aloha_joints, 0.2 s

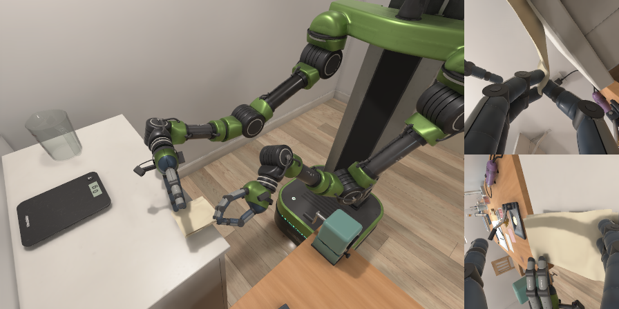R joints 6 60 51 -89 79 -70, 814 -72 854, 21 79 -58, -15 -56 -82, 126, tips 0 -75 146, 12 73 147, -12 74 146. L joints -29 29 102 -47 -86 -16, 744 13 829, 100 -8 -3, 4 72 -69, 0, tips 0 7 147, 12 -5 148, -12 -5 147. Torso joints 258. Camera 931 300 1366, -45 -58 -68, -78 62 -1
[-0.503, 0.504, 1.780, -0.826, -1.496, -0.275, 0.00, 0.000, 0.007, 0.147, 0.012, -0.005, 0.148, -0.012, -0.005, 0.147, 0.098, 1.041, 0.887, -1.548, 1.387, -1.225, 1.00, 0.000, -0.075, 0.146, 0.012, 0.073, 0.147, -0.012, 0.074, 0.146, 0.258]

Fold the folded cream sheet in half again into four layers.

[-0.542, 0.537, 1.714, -1.027, -1.451, -0.452, 0.00, 0.000, -0.002, 0.143, 0.012, 0.003, 0.145, -0.012, 0.001, 0.145, 0.098, 1.056, 0.844, -1.538, 1.387, -1.253, 1.00, 0.000, -0.075, 0.146, 0.012, 0.076, 0.146, -0.012, 0.076, 0.146, 0.258]
